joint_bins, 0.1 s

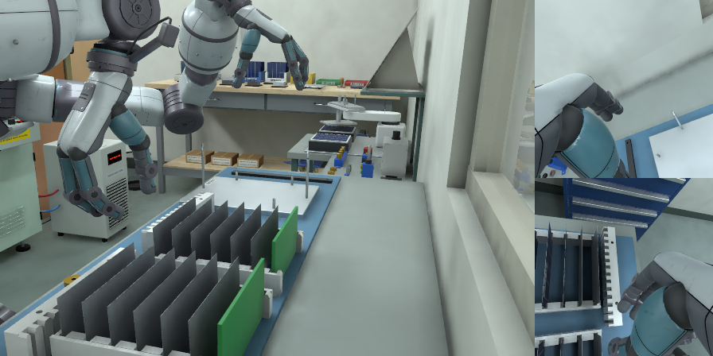R joints 155 61 -104 114 -73 109 5, 638 -320 141, 29 27 -92, -62 -68 -40, 38, tips 22 29 153, 30 87 155, 6 87 154. L joints 114 30 -36 102 50 -115 42, 793 160 264, 0 0 -100, -100 0 0, 119, tips 21 14 152, 30 -130 154, 6 -130 154. Torso joints 281. Base. Camera 885 -949 351, -8 96 -27, 100 9 2

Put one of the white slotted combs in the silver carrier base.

126 125 125 121 140 128 150 82 128 128 128 128 128 128 128 128 128 128 128 128 128 128 128 128 255 128 128 128 128 128 128 128 128 128 128 128 128 128
